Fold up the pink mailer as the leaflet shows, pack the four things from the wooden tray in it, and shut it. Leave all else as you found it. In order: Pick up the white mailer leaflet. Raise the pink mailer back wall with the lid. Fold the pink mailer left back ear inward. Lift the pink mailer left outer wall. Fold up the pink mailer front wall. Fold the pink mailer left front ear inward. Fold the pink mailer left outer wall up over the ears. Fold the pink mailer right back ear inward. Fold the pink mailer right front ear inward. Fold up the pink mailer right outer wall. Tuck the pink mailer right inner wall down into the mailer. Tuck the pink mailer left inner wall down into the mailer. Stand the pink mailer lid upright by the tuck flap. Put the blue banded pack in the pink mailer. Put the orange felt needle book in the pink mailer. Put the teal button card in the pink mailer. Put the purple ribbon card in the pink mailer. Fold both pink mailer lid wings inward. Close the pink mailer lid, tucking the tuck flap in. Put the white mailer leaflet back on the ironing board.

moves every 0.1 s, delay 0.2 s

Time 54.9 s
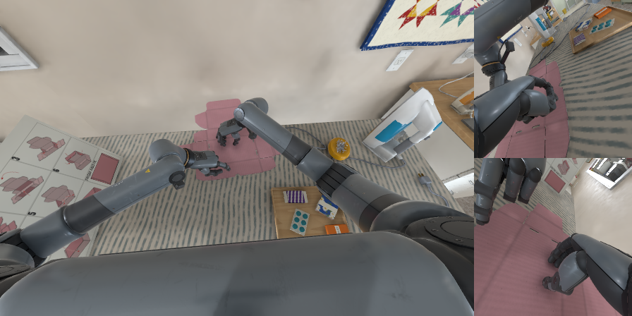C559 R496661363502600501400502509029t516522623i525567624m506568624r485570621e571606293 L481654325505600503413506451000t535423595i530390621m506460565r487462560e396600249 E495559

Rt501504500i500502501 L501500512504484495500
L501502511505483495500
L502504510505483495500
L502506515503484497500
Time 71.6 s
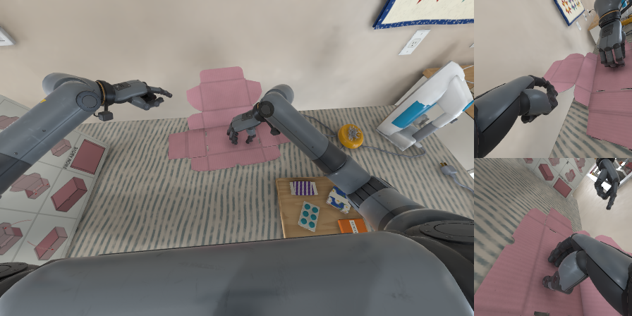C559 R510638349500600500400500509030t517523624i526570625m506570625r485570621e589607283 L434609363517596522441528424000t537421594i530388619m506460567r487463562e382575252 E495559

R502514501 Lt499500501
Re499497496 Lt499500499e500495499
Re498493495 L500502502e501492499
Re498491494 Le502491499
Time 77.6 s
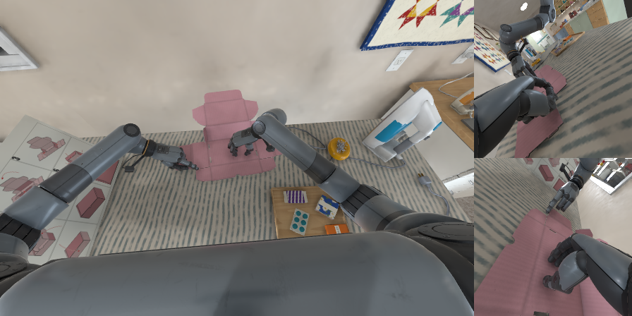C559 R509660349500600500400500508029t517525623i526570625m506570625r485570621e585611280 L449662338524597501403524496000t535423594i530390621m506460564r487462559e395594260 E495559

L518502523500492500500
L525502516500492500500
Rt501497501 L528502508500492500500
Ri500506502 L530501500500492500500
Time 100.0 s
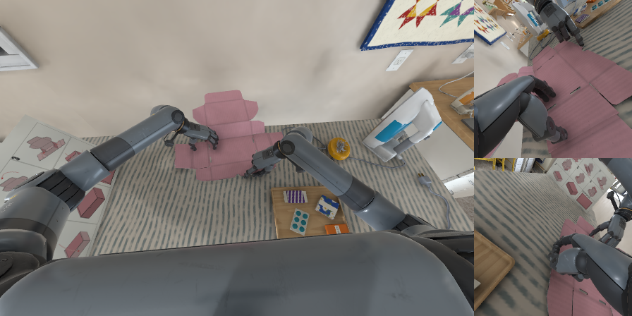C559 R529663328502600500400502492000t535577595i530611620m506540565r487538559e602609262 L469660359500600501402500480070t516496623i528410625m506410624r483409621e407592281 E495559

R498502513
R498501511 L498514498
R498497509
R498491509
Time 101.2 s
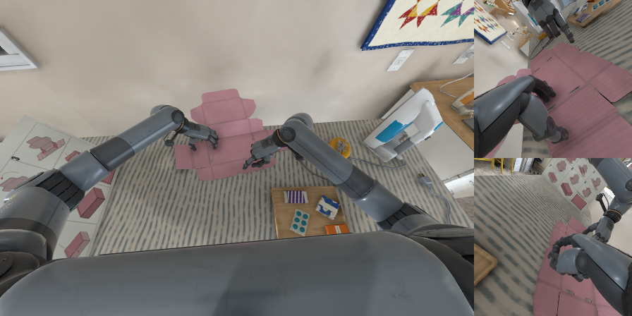C559 R528654333503600500400503493000t535577595i530610621m506540565r487538559e602607267 L469660359500600501402500480070t518496623i528410625m506411624r483409621e407592280 E495559

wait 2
R499501501
hold
R499501501
hold
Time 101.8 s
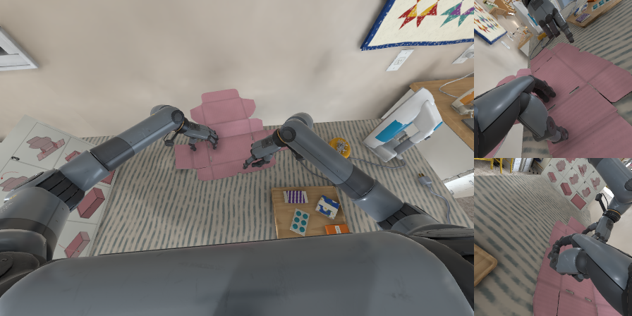C559 R528654333503600500400503493000t535577595i530610621m506540565r487538559e602607267 L469660359500600501402500480070t518496623i528410625m506411624r483409621e407592280 E495559

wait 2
R476503488500497501500
R452507476500495501500
R442513478500496501500
R444518486
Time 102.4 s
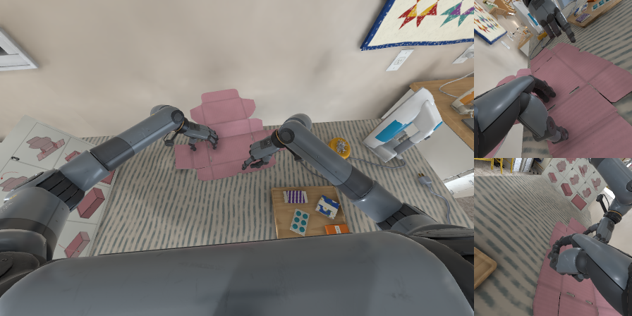C559 R521655328502600500400502490000t535577595i530610621m506540565r487538559e598610267 L468660359500600501402500480070t518497623i528410625m506411624r483409621e406592280 E495559

R465518494500499500500
R488514501
R499508508e494503501
R499503512
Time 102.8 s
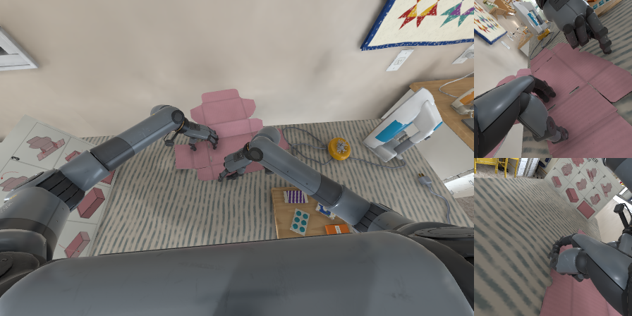C559 R503661322502600500401502487000t535577595i530610621m506540565r487538559e590614269 L469660359500600501402500480070t518496623i528410625m506411624r483409621e407592280 E495559

R498502514
R497501515
R497501515
hold
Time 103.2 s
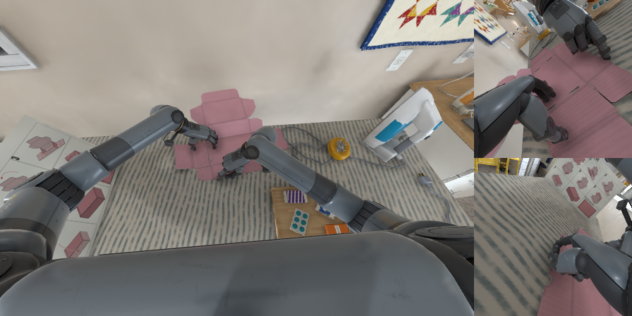C559 R502662325501600500401501485000t535577595i530610620m506540565r487538559e587614272 L468660359500600501402500480070t517496623i528410625m506411624r483409621e407592281 E495559

hold
hold
R499498512
R498495513
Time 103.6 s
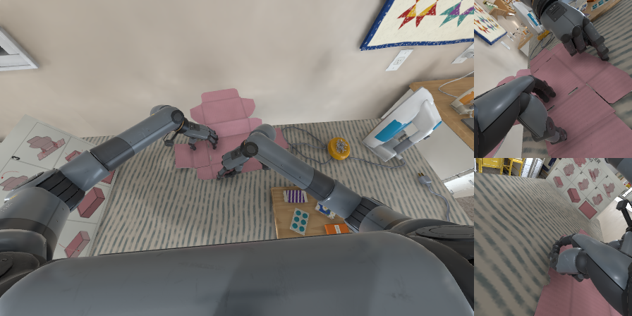C559 R501662326501600499401501483000t535577595i530610621m506540565r487538559e587614273 L468660359500600501402500480070t515497623i528410625m506411624r483409621e407592281 E495559

R498492513501505500500
R498491512
R499489511
R498487512
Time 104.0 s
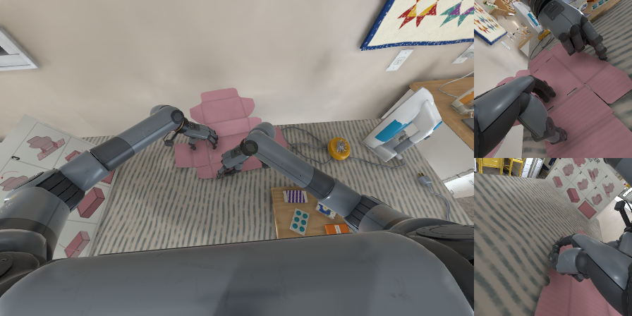C559 R501660327502600499401502483000t535577595i529609621m506540565r487538559e587613274 L469660359500600501402500480070t515497623i528409625m506411624r483409621e407592280 E495559

R498487514
R498487514i500501499
R498492513
Ri500501500
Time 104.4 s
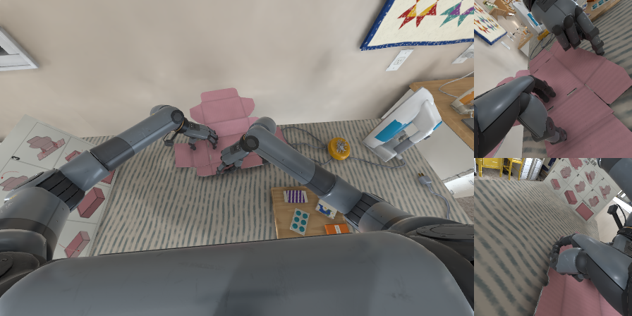C559 R501655329502600499401502483000t535577595i529610621m506540565r487538559e587612276 L468660360500600501402500480070t515497623i528409625m506411624r483409621e407592281 E495559

hold
hold
R498498513
R498495515
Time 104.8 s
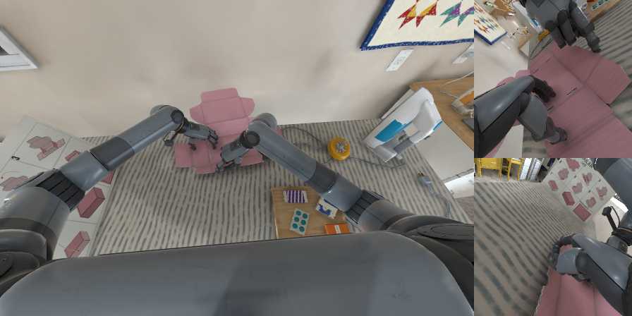C559 R501653330501600499401501484000t535577595i529610621m506540565r487538559e586612277 L468660359500600501402500480070t515497623i528410625m506411624r483409621e406592281 E495559

R505501506i500501499
R513512493501504499500 L498513497
R518520490 L498507496
R520523493 L497501497
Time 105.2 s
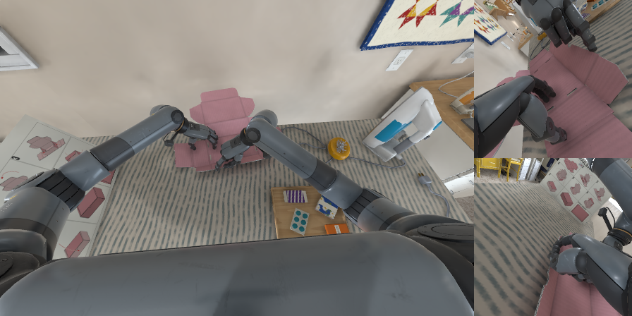C559 R503653330501600500401501485000t535577595i530611620m506540565r487538559e589612274 L469660359500600501402500480070t515497623i528410625m506411624r483409621e407592280 E495559

R515519499i500499501 L496500501499497502500
R509512503 L495501507499494501500
L496507506
R500502502 L498513503500499501500
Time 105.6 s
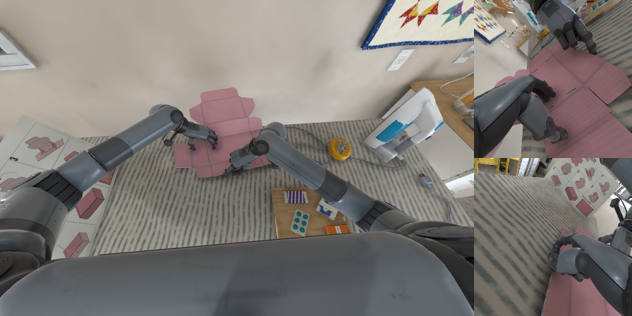C559 R509661327501600500401501487000t535577595i530611620m506540565r487538559e592612269 L468660358499600499403499477069t517496623i528410625m506410624r483409621e406591279 E495559

R499501507 L498514501
R498499512 Lm500499501
R497495513
R497490513
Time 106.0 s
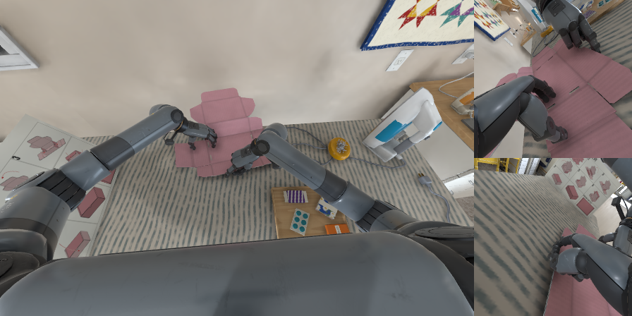C559 R510662329502600501401502487000t535577595i530610621m506540565r487538559e592612272 L468660361500600500403500476068t517496623i527411625m506411624r483409621e407592281 E495559

R498488512500505501500
R499489510499510502500i500501499
R500491508499514504500
R500492508500517505500
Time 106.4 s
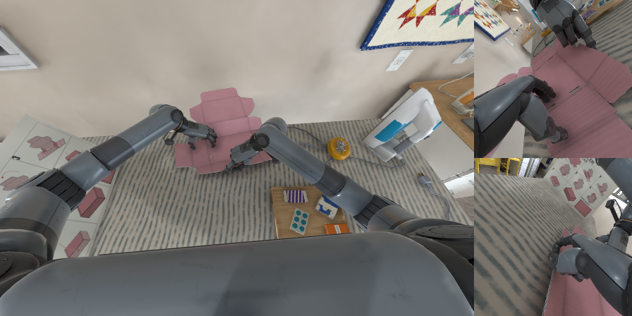C559 R509657331500600500401500489000t535577595i529609621m506540565r487538559e592612273 L468660361500600500403500475068t517496623i527411625m506411624r483409621e407592281 E495559

R499494509500518505500
R498496510500518505500e495509480
R497498512501518506500
R496501514502518506500
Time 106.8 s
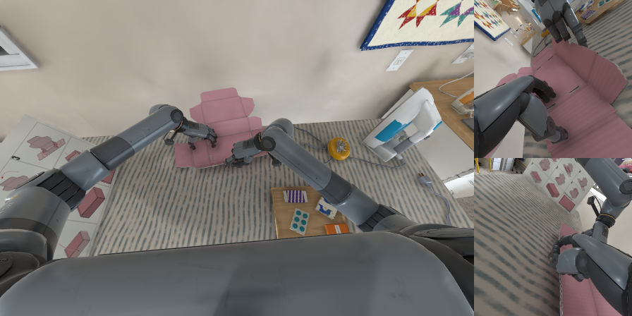C559 R509653333493600501401493511000t535577595i530610620m506540565r487538559e592614265 L468660361500600500403500475068t517496623i527411625m506411624r483409621e407592281 E495559

R496503512502518506500
R495505511502518506500
R493506515501518504500
R493508520500516501500i500500501
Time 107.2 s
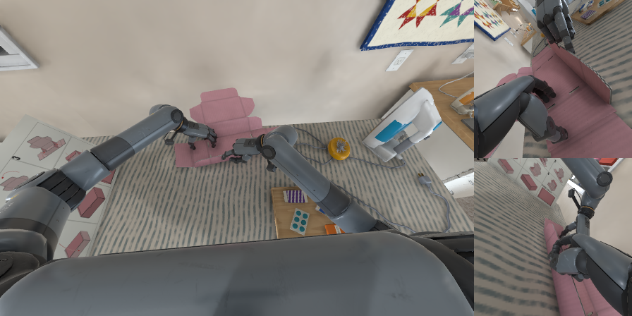C559 R506653336484598506408483535000t535577595i530610620m506540565r487538559e589618256 L468660361500600500403500475068t517496623i527411625m506411624r483409621e407592281 E495559

R494513522500510499500
R495517521
R496521518i500502499 L498514500
R498525515i500502499
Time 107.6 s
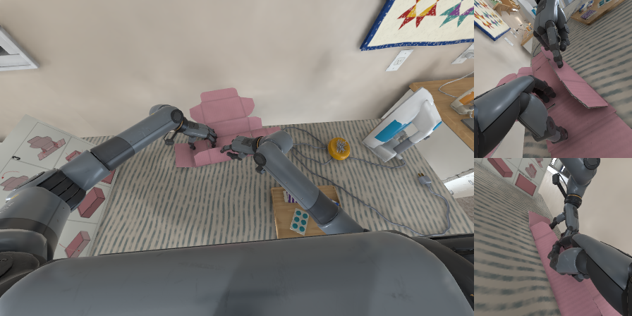C559 R504656343483598510416480551000t535577595i529609621m506540565r487538559e582621257 L468660361500600500403500475068t517496623i527411625m506411624r483409621e407592281 E495559

R499524513i500502499
Ri500503499
Ri500502499 L497514502
R497518511
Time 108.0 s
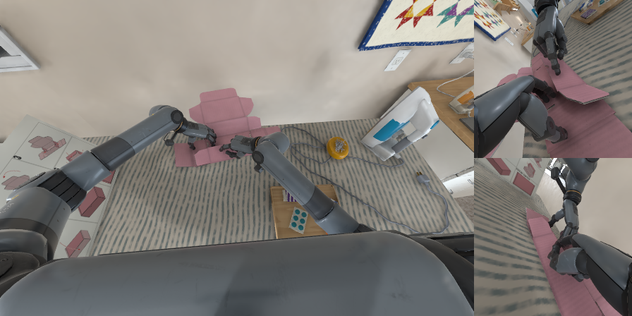C559 R502659347478597513416474548000t535577595i529609621m506540565r487538559e581620260 L467660362500600501403500474068t517496623i527411625m506411624r483409621e406592283 E495559

hold
R497515508
R499501501495503494500
R501481491
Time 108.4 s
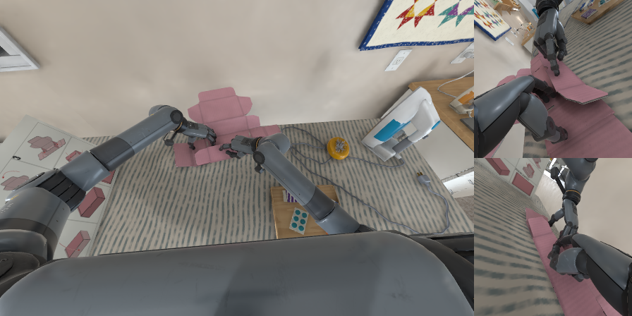C559 R502659347477596514416474548000t535577595i530611620m506540565r487538559e582620259 L467660362500600501403500474068t517496623i527411625m506411624r483409621e406592282 E495559

R500462482495502493500i500499501
R499454477495500491500e499500500 L497514500
R489461473496498486500
R478472470499496480500i500499500 L498514500
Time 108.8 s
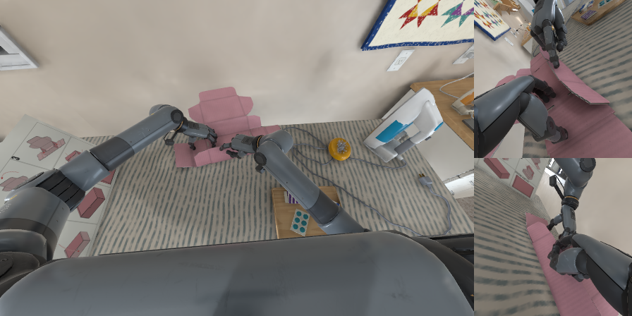C559 R504648340484598510416481551000t535577595i530611620m506540565r487538559e584620254 L468660360500600500403500475069t517496623i527411625m506411624r483409621e407592280 E496559

R470484470503496476500
R466495469505495475500
R467512476504496482500
R470530486
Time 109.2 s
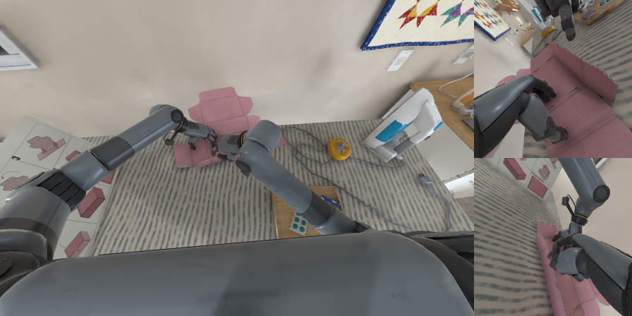C559 R495637326512598513412505546000t535577595i530610621m506540565r487538559e576621264 L468660361500600500403500475069t517496623i527411625m506412624r483409621e407592281 E495559

R480529495
R492514499 L497514500
hold
R500502502
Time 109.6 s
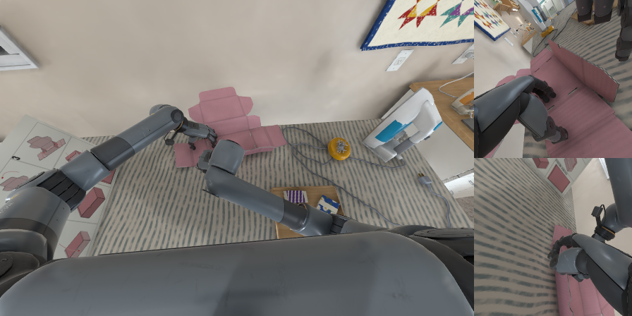C559 R485646320523596516412514545000t535577595i530610621m506540565r487538559e571621264 L468660361500600500403500475069t517496623i527411625m506412624r483409621e407592281 E495559

hold
R499504511499498500500
R500508521499497500500
R498508527499497500500
